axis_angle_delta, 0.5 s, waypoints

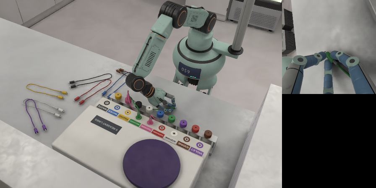R 471 59 20, -41 58 -70, 40 -58 -71, 12, tips 0 -15 146, 12 5 150, -12 4 149. Base. Camera 1360 392 1027, -62 -35 -70, -50 86 1

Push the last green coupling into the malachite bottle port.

position: 0.0 0.0 1.5; rotation: -0.55 -0.80 0.22 1.5; gripper: 0.0; thumb: 0.0 -0.1 0.0; index: -0.8 -0.2 -0.3; middle: 0.8 -0.1 -0.3
base: 0.0 0.0 0.0
